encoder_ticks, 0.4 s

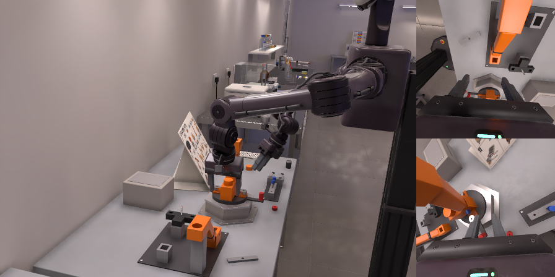R joints 55 20 -85 106 -67 -60 1, 423 44 972, 48 17 -86, -33 -88 -35, 27. L joints 86 78 -101 93 -69 14 20, 439 402 1019, 3 -29 -96, 100 9 0, 73. Torso joints 878. Base. Camera 98 1473 1525, 34 -90 -29, -93 -36 4
2674,2276,1076,3254,1286,1365,2065,27,3032,2938,894,3102,1261,2213,2278,73,878,0,0,2048

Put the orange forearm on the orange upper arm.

2657,2382,1162,3303,1285,1532,2126,26,3042,2925,894,3060,1232,2198,2247,77,877,0,0,2048
